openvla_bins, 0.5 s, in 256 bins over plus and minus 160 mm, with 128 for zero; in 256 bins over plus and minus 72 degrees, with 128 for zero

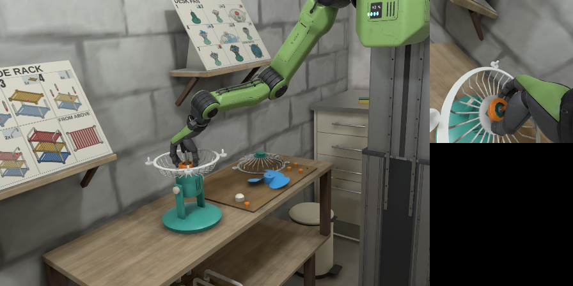R -92 67 1274, 17 93 34, -85 -4 53, 49, tips 14 15 124, 24 79 125, 6 79 125, -10 40 64. Base. Camera 613, -7 -96 -27

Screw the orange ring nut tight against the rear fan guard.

128 128 129 128 213 158 89 129 131 127 128 125 128 128 125 128 128 128 125 128 128 128
